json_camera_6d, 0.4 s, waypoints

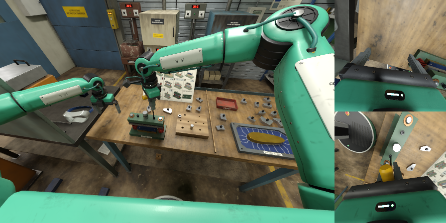R -75 -28 559, -1 70 71, -45 -64 62, 19. L -361 -1 697, 1 70 72, 100 -2 1, 110. Base. Head 3 46. Camera 617, 0 -70 -72
{"right": {"position": [-0.075, -0.028, 0.559], "rotation": [-0.891, 0.317, -0.325, -0.454, -0.635, 0.625], "gripper": 0.019}, "left": {"position": [-0.361, -0.001, 0.697], "rotation": [-0.022, -0.716, 0.698, 1.000, -0.020, 0.011], "gripper": 0.110}, "base": [0.000, 0.000, 0.000], "head": [0.051, 0.798]}

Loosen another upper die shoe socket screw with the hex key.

{"right": {"position": [-0.074, -0.021, 0.564], "rotation": [-0.895, 0.314, -0.317, -0.446, -0.643, 0.623], "gripper": 0.011}, "left": {"position": [-0.361, 0.000, 0.697], "rotation": [-0.022, -0.716, 0.698, 1.000, -0.020, 0.011], "gripper": 0.110}, "base": [0.000, 0.000, 0.000], "head": [0.053, 0.798]}
